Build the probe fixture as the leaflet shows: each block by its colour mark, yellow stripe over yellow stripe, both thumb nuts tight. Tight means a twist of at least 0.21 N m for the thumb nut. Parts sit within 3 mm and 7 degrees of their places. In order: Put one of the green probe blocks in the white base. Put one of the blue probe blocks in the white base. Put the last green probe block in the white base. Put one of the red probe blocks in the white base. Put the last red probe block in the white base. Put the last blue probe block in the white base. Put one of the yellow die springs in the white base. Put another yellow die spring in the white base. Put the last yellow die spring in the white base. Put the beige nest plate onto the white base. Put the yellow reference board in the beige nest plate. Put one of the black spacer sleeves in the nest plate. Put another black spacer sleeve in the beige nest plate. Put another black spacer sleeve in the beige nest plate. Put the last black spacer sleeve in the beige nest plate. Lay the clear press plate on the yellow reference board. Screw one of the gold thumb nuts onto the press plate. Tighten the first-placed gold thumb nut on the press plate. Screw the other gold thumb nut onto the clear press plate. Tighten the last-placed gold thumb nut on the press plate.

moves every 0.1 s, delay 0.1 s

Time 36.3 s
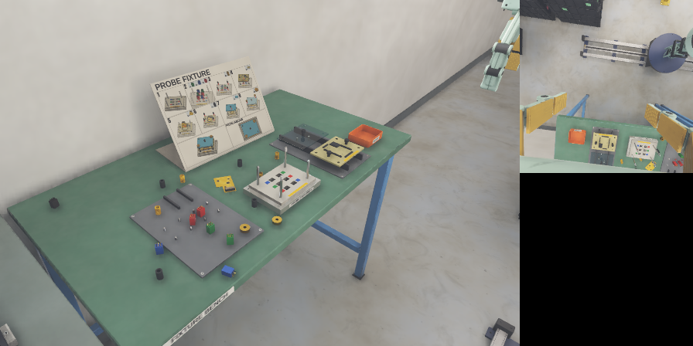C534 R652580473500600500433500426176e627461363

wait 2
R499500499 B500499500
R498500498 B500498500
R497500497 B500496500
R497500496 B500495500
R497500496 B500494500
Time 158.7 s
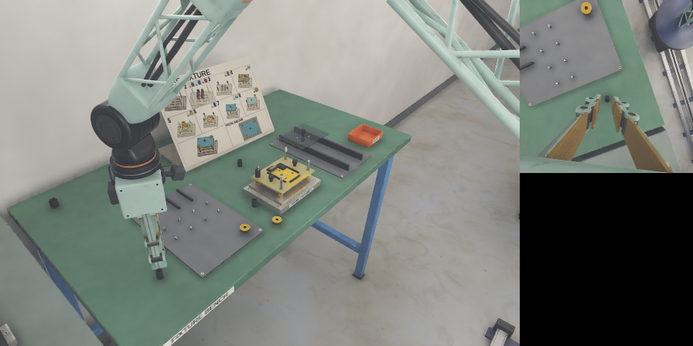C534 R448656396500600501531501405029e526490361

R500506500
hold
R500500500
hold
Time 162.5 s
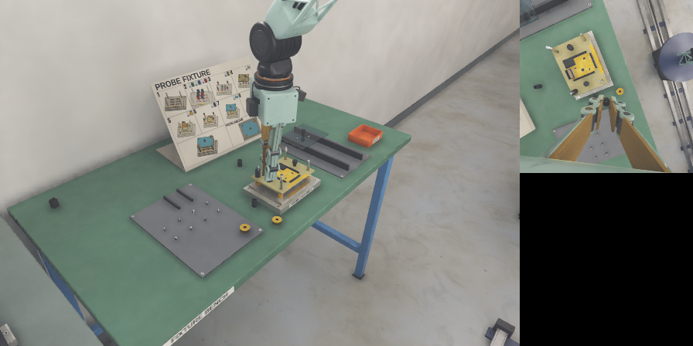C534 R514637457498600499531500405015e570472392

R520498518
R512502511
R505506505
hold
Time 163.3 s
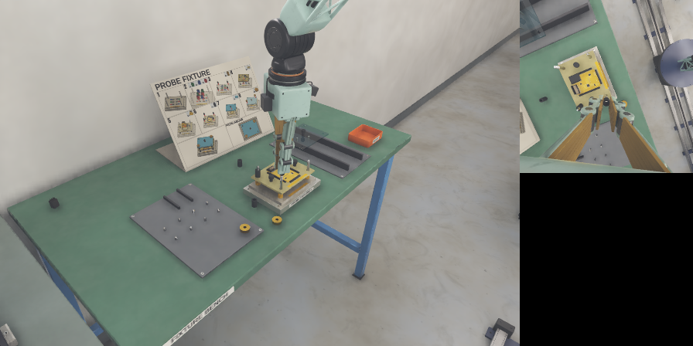C534 R521638464500600500531500405015e574473396

R500508500
R500510500
R500509500
R500510500
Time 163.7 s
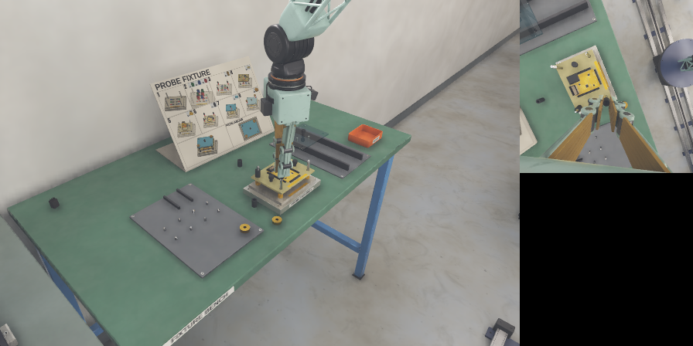C534 R521641464500600500531500405015e573474398

R500513500
R500516500
R500518500
R500515500
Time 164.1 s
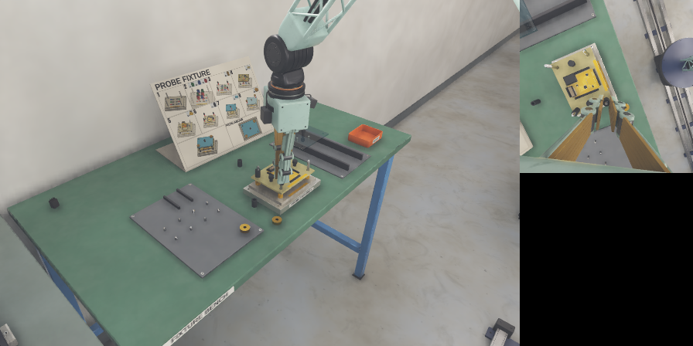C534 R521648464500600500531500405015e571477400

R500509500
hold
hold
hold
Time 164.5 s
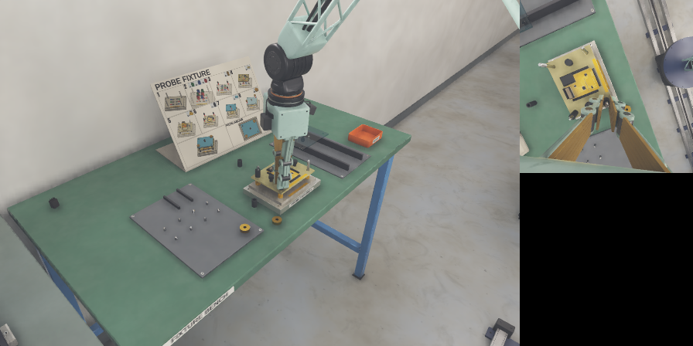C534 R521651464500600500531500405015e570479402

R500500500500500500514
R500501500500500500509
hold
R500500500
hold
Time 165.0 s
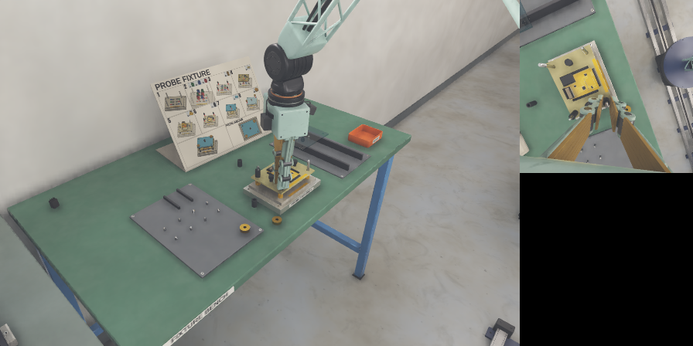C534 R521651464500600500531500405018e570479402

hold
R500498500
R500490500
R499479500
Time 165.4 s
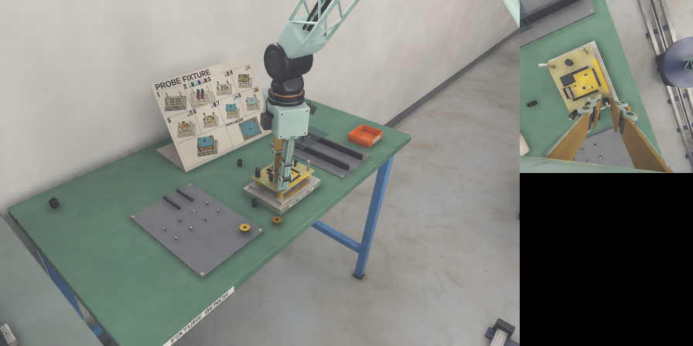C534 R521650464500600500531500405024e570479401

R493470499500499500500
R485470498500497500505
R478485497499489499500
R474502497499480499500
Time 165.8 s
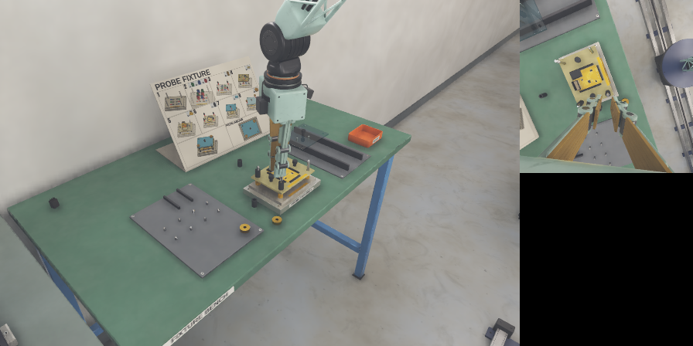C534 R517639464499600501535501406024e572474396

R473515498500476500500
R474520497500476500500
R477525497500484501500
R482529498500492501500
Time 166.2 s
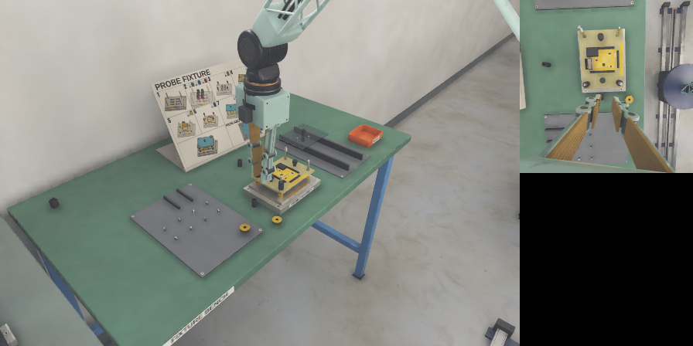C534 R505645462501600500564499423029e564480397

R488527499
R492524499501499501500
R497518499
R500511499
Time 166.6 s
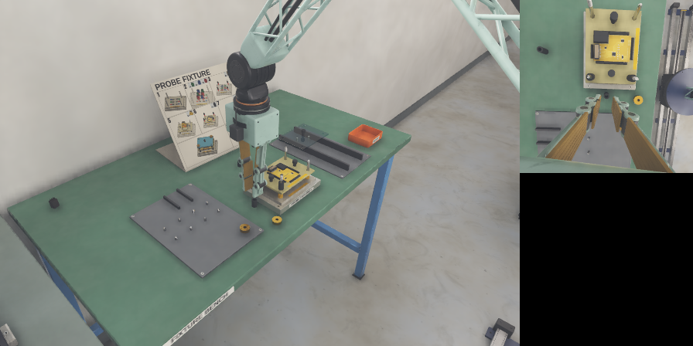C534 R501656462501600500567499426029e557488401

R500505500
hold
hold
hold
R500507501
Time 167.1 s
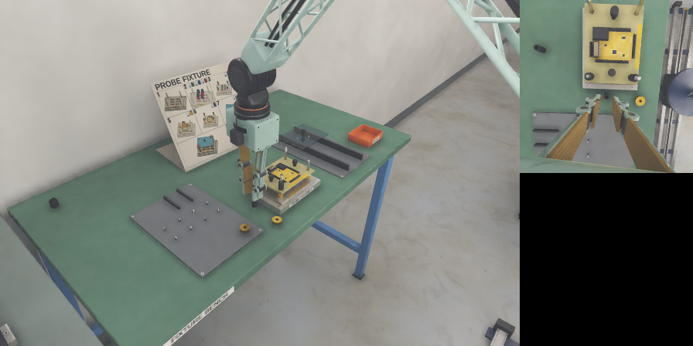C534 R501658462500600500567500426029e556489401

R500514501
R500516501
R500513500
R500510500
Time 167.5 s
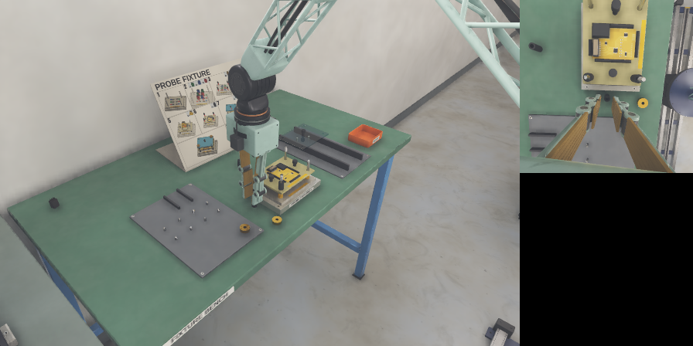C534 R501662462500600500567500426029e555492403

R500508500500500501481
hold
R500501500
hold
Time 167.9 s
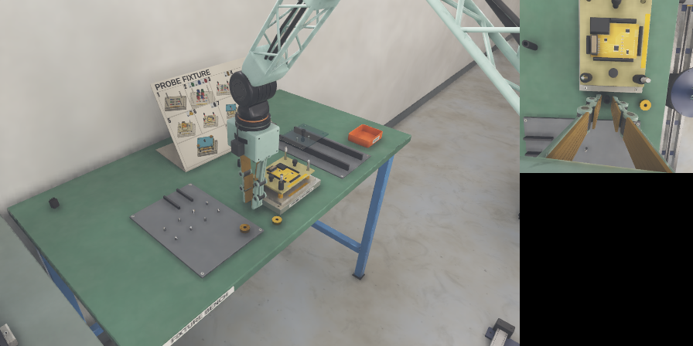C534 R501666462500600500567500426026e554493404

hold
R500501500
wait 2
R500489500
R500476500
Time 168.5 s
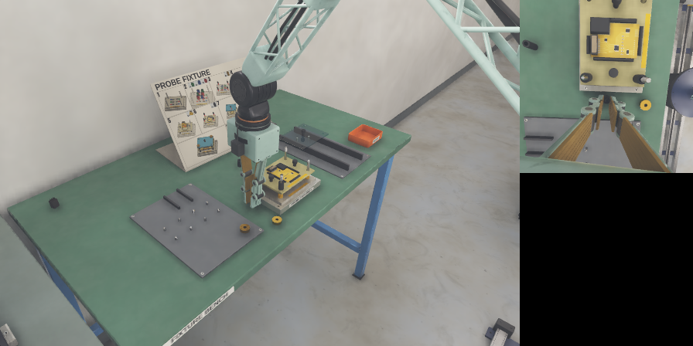C534 R501666462499600500567500426015e554493404

R503461501
R506457504
R516457510
R526462516
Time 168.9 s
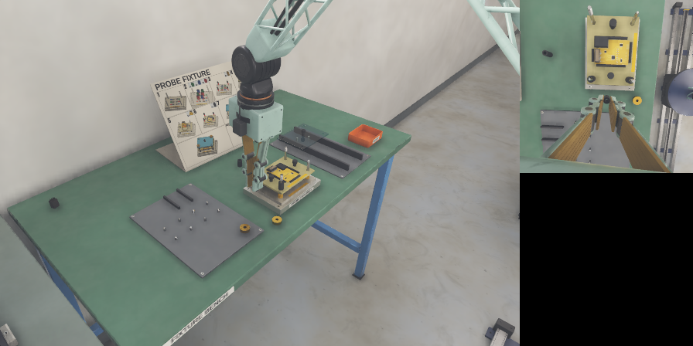C534 R503649463499600501567502426015e560485399

R536475522
R542486526
R545495528
R545496527
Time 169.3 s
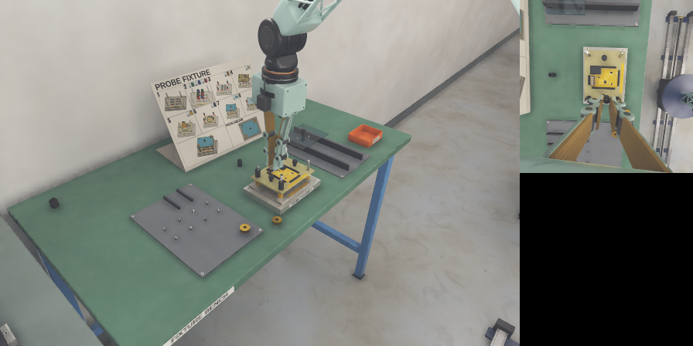C534 R519640473498600500567501426015e572478401

R542497526
R538498523
R531499519
R524500514
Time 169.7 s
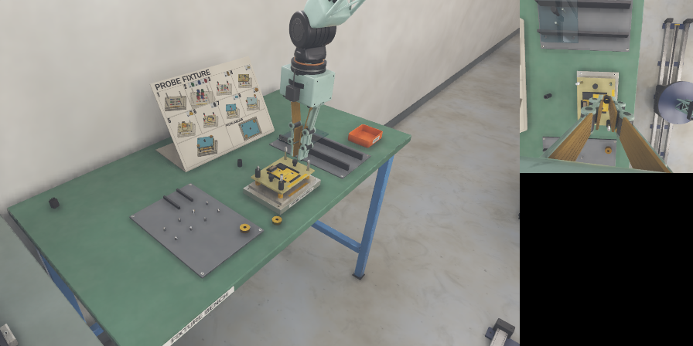C534 R536638484498600499567501426015e582477407

R514505509
R506508504
R501506501
hold
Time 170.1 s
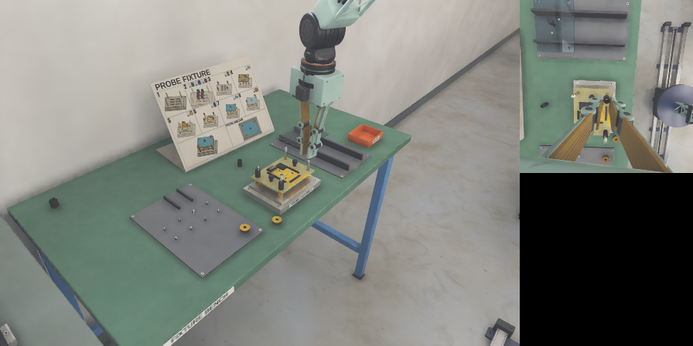C534 R541640487499600500567500426015e586478410

hold
R500500500
hold
R500504500
R500508500
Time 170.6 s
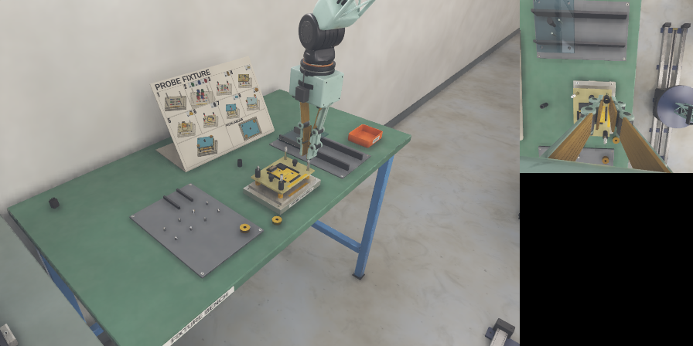C534 R542640488499600500567501426015e585478410

R501511500
R501511500500500499500
R500514501
R499516500
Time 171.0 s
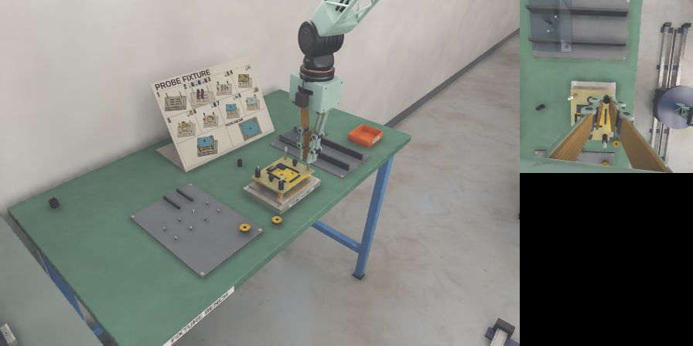C534 R542645488500600500567500426014e584480412

R500515500
R500510500
R500505500
hold
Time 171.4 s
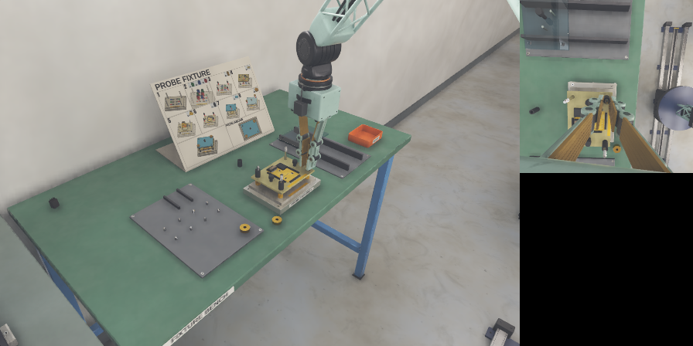C534 R542651488500600500567500426014e583483414

hold
R500500500
R500501500500501500514
R500500500500501500509
R500500500
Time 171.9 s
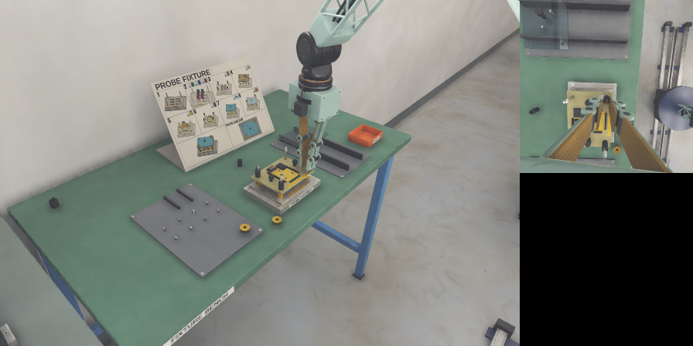C534 R542651488500600500567500426014e583483414

hold
R500498500
R500488500500499500500
R498476501
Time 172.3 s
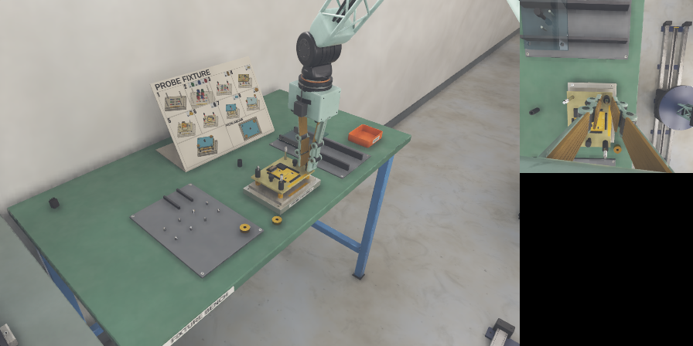C534 R542651488500600500567500425024e583483414

R490467506
R480466511500501500506
R471480516499506499500
R465497519499510499500
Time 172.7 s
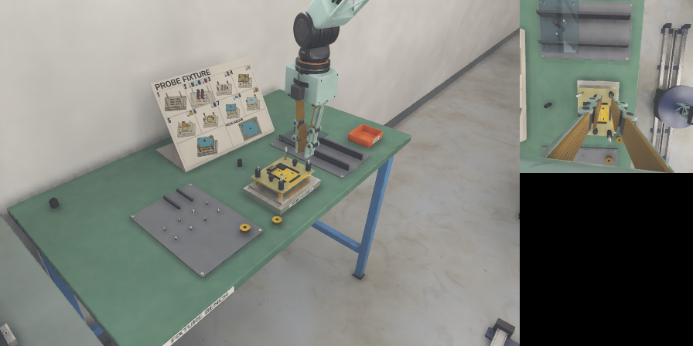C534 R537638490500600501567501426024e583479410

R459513523500512500500
R457518523501511501500
R456520524501511501500
R455521524501511501500
